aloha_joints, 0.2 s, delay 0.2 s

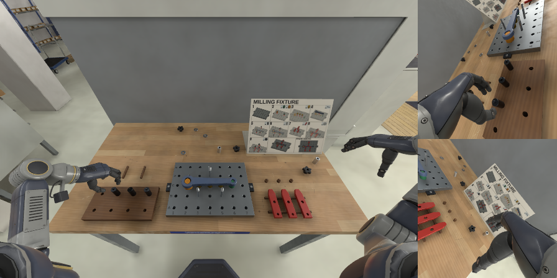R joints 63 57 -10 71 49 -112 -57, 430 -540 1094, 0 0 -100, 90 43 0, 96, tips 15 -12 123, 21 106 124, 4 106 125, -13 107 122, -28 104 102. L joints 84 39 -55 87 67 -93 -63, 413 403 951, 0 0 -100, -70 71 0, 39, tips 15 -19 124, 24 -74 125, 7 -74 125, -10 -41 66, -21 -39 59. Torso joints 668. Base. Head 0 46. Camera 114 -1 1531, 70 0 -72, 0 -100 0
[1.463, 0.676, -0.956, 1.516, 1.173, -1.626, -1.099, 0.41, 0.015, -0.019, 0.124, 0.024, -0.074, 0.125, 0.007, -0.074, 0.125, -0.010, -0.041, 0.066, -0.021, -0.039, 0.059, 1.095, 0.990, -0.167, 1.232, 0.857, -1.947, -1.000, 1.00, 0.015, -0.012, 0.123, 0.021, 0.106, 0.124, 0.004, 0.106, 0.125, -0.013, 0.107, 0.122, -0.028, 0.104, 0.102, 0.668, 0.000, 0.000, 0.000, -0.003, 0.798]

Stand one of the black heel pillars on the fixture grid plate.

[1.484, 0.632, -0.999, 1.467, 1.144, -1.567, -1.166, 0.33, 0.015, -0.025, 0.123, 0.024, -0.070, 0.125, 0.007, -0.071, 0.124, -0.010, -0.040, 0.066, -0.021, -0.038, 0.059, 1.095, 0.989, -0.168, 1.232, 0.857, -1.946, -1.000, 1.00, 0.015, -0.012, 0.123, 0.021, 0.106, 0.124, 0.004, 0.106, 0.125, -0.013, 0.107, 0.122, -0.028, 0.104, 0.102, 0.669, 0.000, 0.000, 0.000, -0.003, 0.798]
